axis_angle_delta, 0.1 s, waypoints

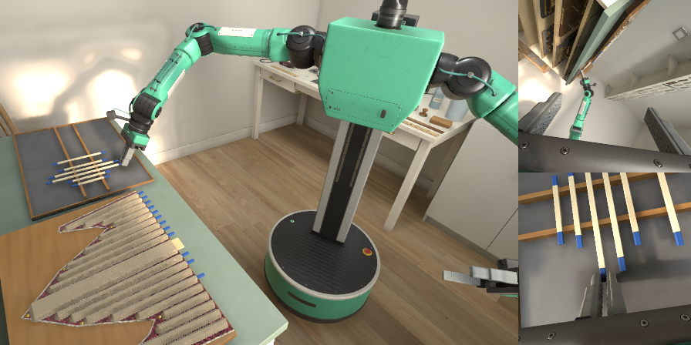R 547 -667 28, 45 -22 -87, -43 -90 0, 7. L 566 336 127, 26 -96 -8, 57 8 82, 110. Base. Camera 1128 102 628, -75 -33 -57, -46 89 8

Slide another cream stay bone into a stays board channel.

right position: 0.0 0.1 1.3; rotation: 0.72 -0.67 0.17 0.2; gripper: 0.0
left position: 0.0 0.1 0.0; rotation: -0.99 -0.09 -0.06 0.1
base: 0.0 0.1 0.0
